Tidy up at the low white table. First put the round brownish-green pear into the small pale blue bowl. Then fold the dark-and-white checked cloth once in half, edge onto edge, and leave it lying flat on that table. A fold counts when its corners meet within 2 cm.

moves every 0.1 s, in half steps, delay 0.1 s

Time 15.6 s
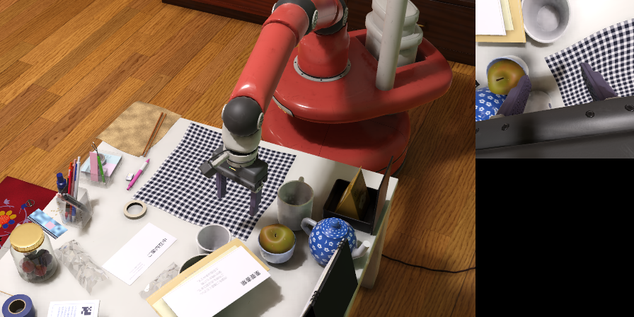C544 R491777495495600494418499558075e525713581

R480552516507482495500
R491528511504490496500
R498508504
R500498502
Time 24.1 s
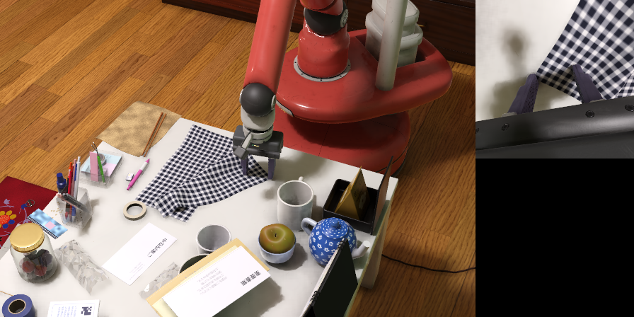C544 R504799541500600500403500526053e527685605

R494502503500500500482
R494502503
R494502503500500500490
R492502503
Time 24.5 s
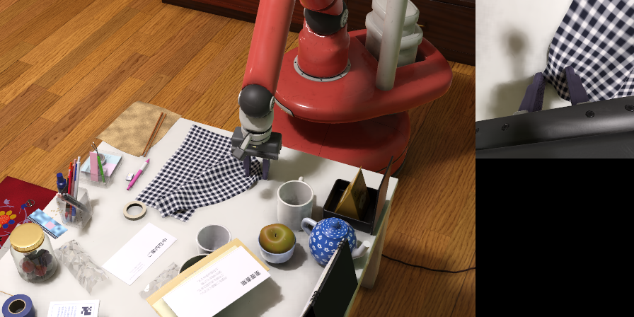C544 R503800541500600500403500526022e526686605

R492502503500500500490
R491502505500500500490
R493502505500500500494
R493502505500500500494
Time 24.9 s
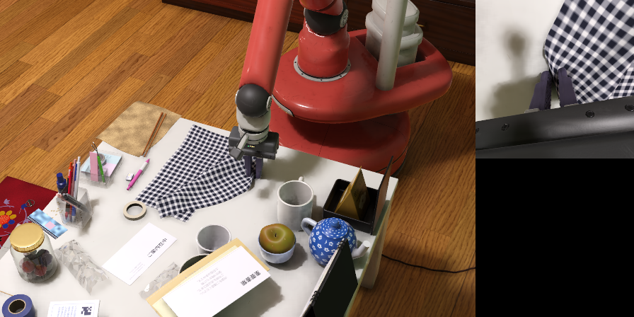C544 R501800541500600500403500526004e525686605

R494502503
R494502503500500500495
R492500503500502500500
R491484505498508498500
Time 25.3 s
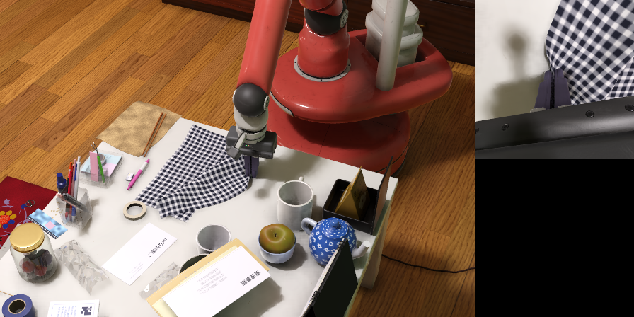C544 R500800542500600500403500526002e525686606

R491464507496514498500
R485442511496518496500
R476434518494522495500
R465436527495528493500
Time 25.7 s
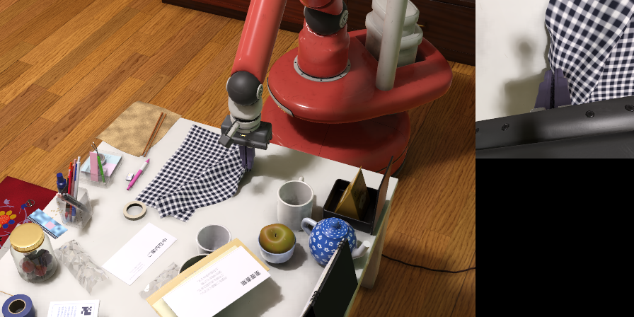C544 R497791543502600497407503536002e525683610

R456440536495530493500
R446446541495528493500
R444452543493528493500
R450460539495526493500
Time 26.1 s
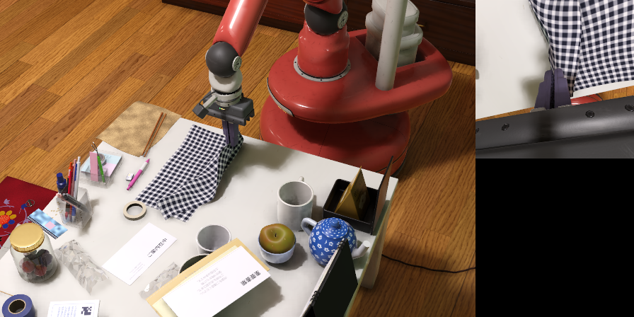C544 R486778552506599491418510556002e524678621

R461468534497522494500
R476480520
R491492507498504500500
hold
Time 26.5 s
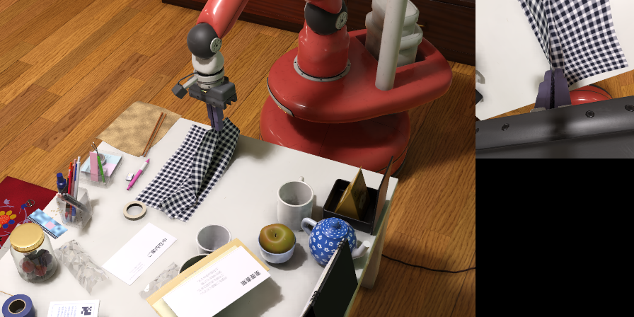C544 R480774556508599489424513564002e524676624

hold
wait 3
R500498502
hold
R498500504498502500500
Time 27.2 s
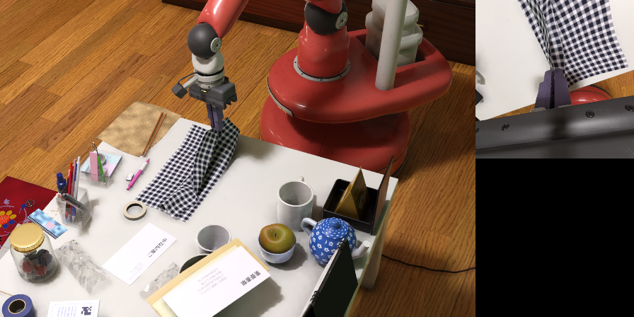C544 R480774556508599488424513564002e524676624

R488508519492512497500
R476518536486522495500
R470522545483526492500
R470524543483528490500
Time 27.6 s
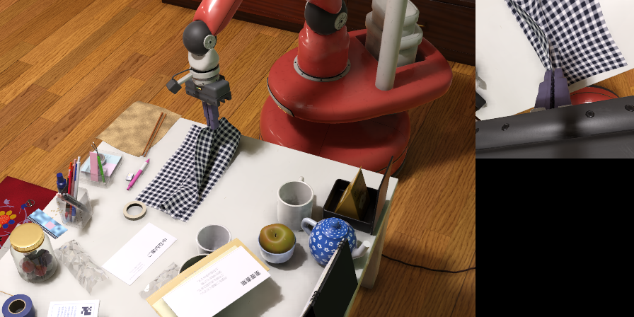C544 R476778562509597479434522572002e522675629

R472528543483528488500
R474534542485528489500
R476538538485528487500
R481540534485526485500
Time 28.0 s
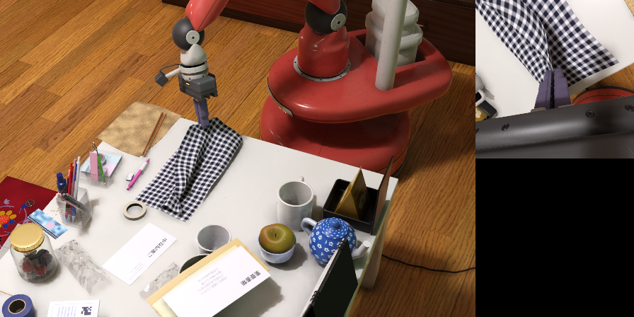C544 R471784570512594468449534579002e518676633

R485542531485522485500
R486542525485520487500
R490538519487514489500
R493528513491510491500e470516503
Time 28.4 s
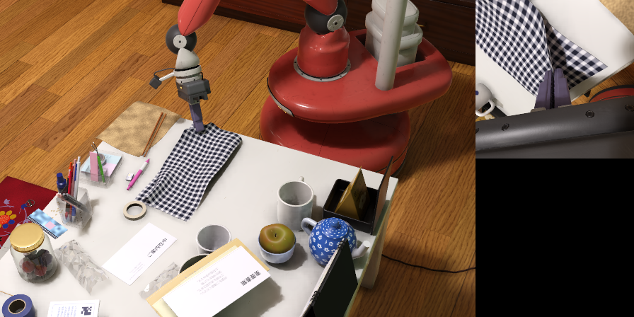C544 R467793575515588456467547582002e510679636

R497514508
R500504504
hold
hold
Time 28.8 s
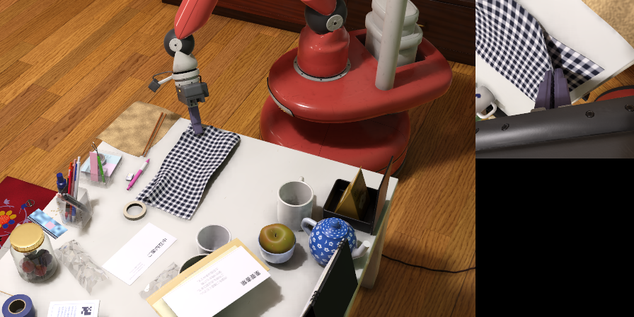C544 R467796577517587453470550582002e506681637

hold
hold
R500496500498500500528
R500488500498500500531
R502462500
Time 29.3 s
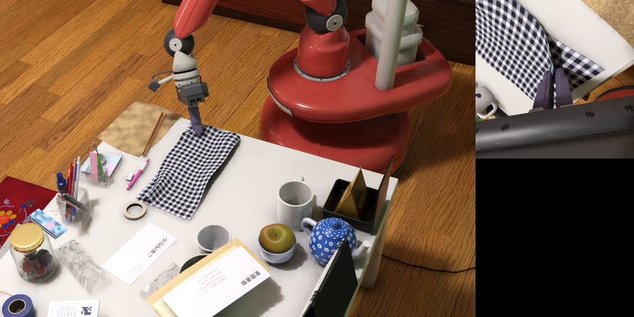C544 R467796577517586453470550581013e506681637

R502436500500500500525
R498416496
R495408489500500500525
R492414483
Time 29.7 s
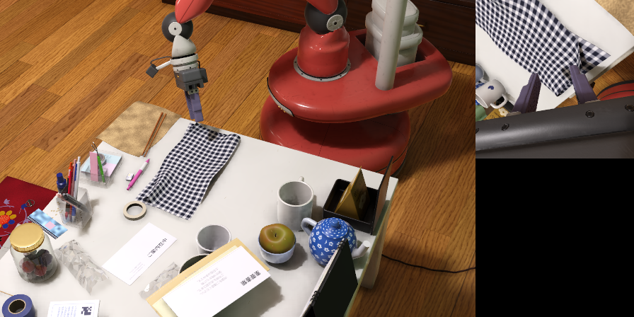C544 R466782576517586453471550581052e513676639

R492428483
R495458489
R498484496
hold
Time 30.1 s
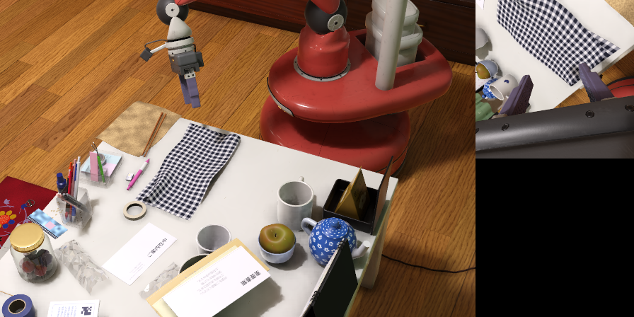C544 R465770573517587453471550581070e519674640

hold
R506520505514500505500
R509540509527500511500
R509546511535500511500
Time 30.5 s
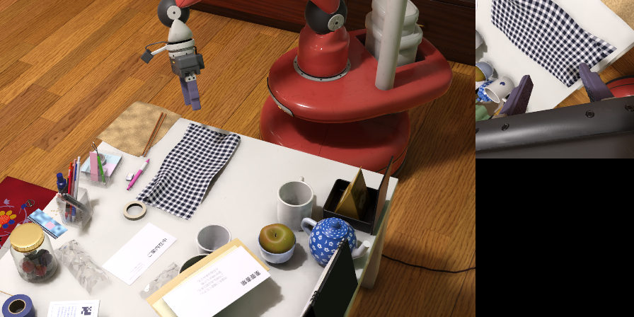C544 R466774573514591461469541586070e519674638

R507544513535498511497
R509544511533498513500
R509546513533500513500
R507546513533500513500
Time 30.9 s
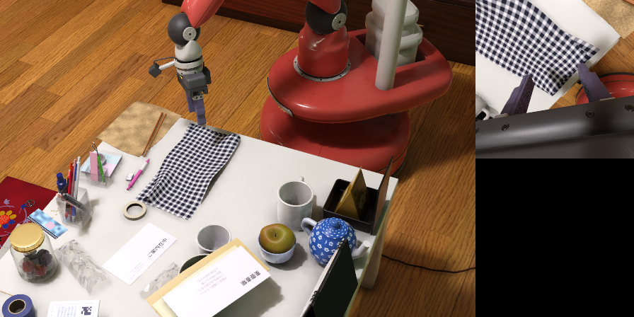C544 R467783576507598482466519592067e519675632

R505546511531498513500
R503548506519498508500
R504550502
R502544502
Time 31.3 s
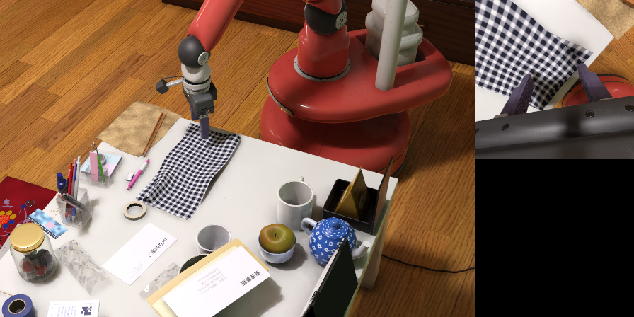C544 R468793577500600500465500594067e519679623

R502532500500500500486
R502516496
R505504490500500500481
R505498488
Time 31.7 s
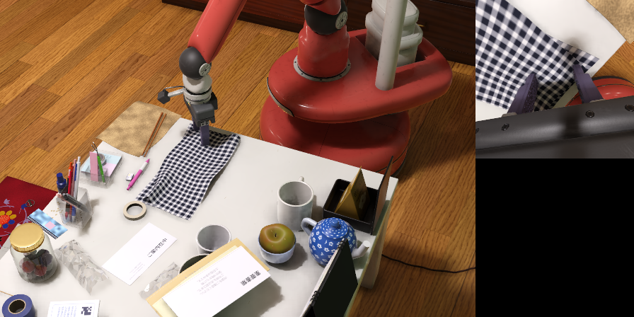C544 R469799576500600500465500594040e517682619

R505498488498500500490
R505498486498500500490
R505500486500500500490
R507500487500500500490
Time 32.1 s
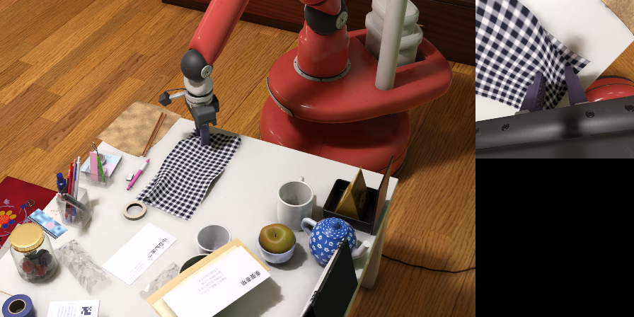C544 R470799573500600500465500594020e517682618

R505498488500500500490
R505498488498500500490
R505500488498500500495
R505500490500500500495
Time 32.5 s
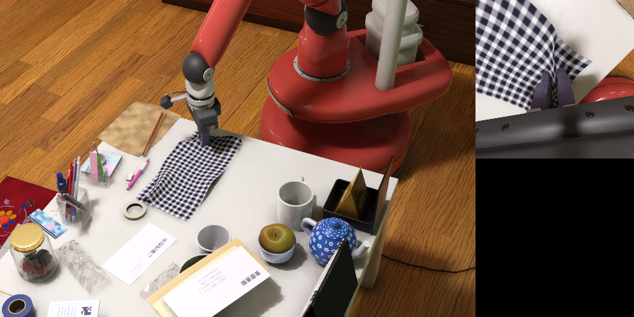C544 R471799571500600500465500594004e517682617

R503496494
R500482502
R497468508
R497456514
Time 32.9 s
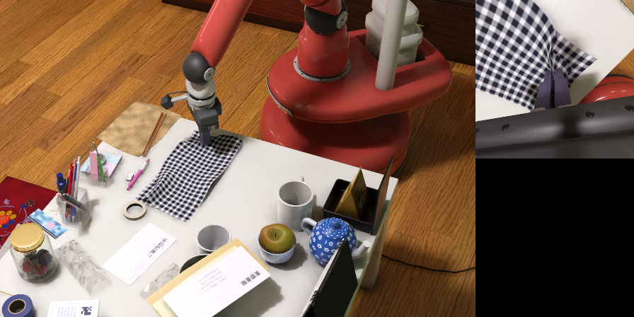C544 R471797570500600500465500594003e518682617

R495452514
R497468510
hold
hold
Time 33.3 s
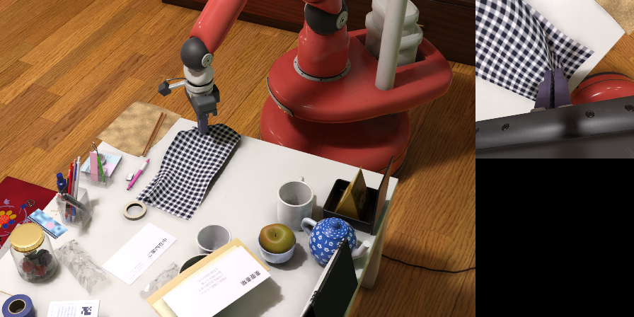C544 R470790572500600500465500594003e521679621

R500498502
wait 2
R510480485500488500500
R519462470500476500500
R528450459500468502500
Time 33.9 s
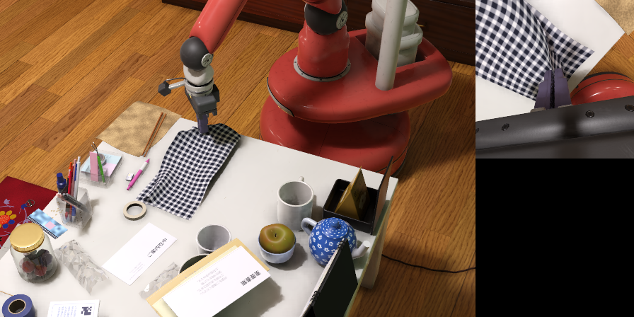C544 R471789571500600500462500592003e521679621

R529446455498466502500
R526448456500468500500
R521458466500474498500
R512476479500484500500
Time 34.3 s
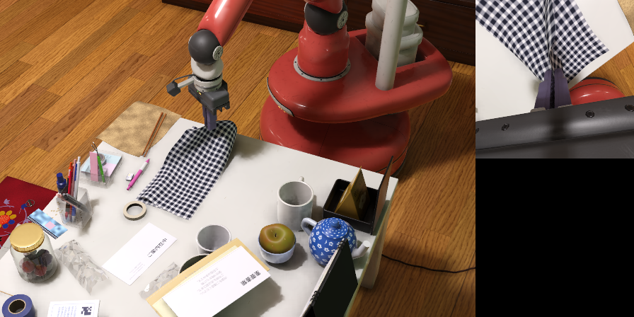C544 R476778562500600500441500581003e525677622

R505490494
hold
hold
hold
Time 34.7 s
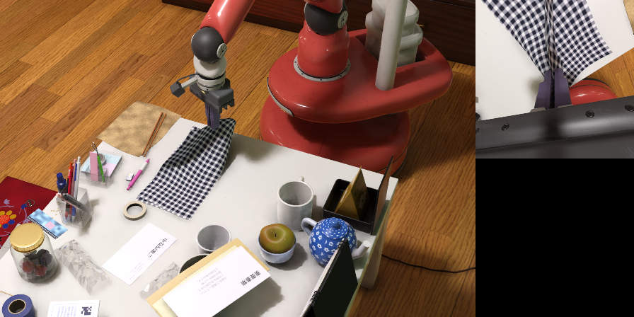C544 R478775559500600500436500577003e525677622

hold
hold
hold
hold
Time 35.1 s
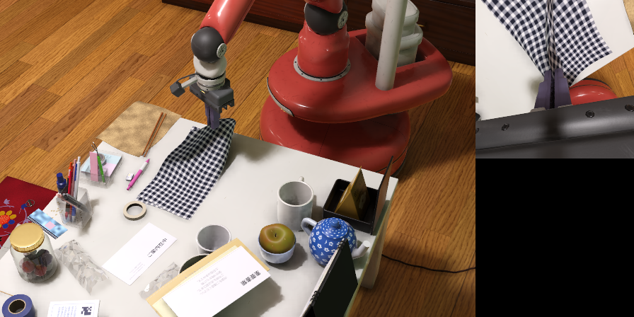C544 R478775559500600500436500577003e525677622

hold
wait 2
R487506513510510505500
R476516524519518508500
R473524530523522510500
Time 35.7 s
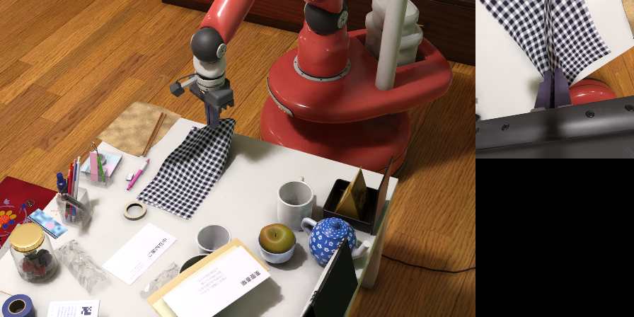C544 R477776560498600503438497578003e525677621

R473524530525522512500
R475524528525520512500
R478526524525518514500
R480526522525518516500
